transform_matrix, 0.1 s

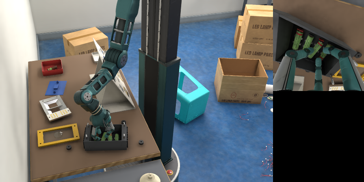R 394 145 49, 0 -5 -100, 74 -67 3, 31, tips 0 -24 152, 21 12 152, -20 12 152. Base. Camera 988 1107 1117, -53 -62 -58, -76 65 0
matrix: 0.674 0.739 -0.005 0.394 0.738 -0.673 -0.049 0.145 -0.039 0.029 -0.999 0.049; gripper: 0.031; thumb: 0.000 -0.024 0.152; index: 0.021 0.012 0.152; middle: -0.020 0.012 0.152
base: 0.000 0.000 0.000

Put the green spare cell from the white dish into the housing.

matrix: 0.716 0.698 -0.033 0.392 0.693 -0.715 -0.089 0.145 -0.085 0.041 -0.996 0.048; gripper: 0.032; middle: -0.021 0.012 0.152
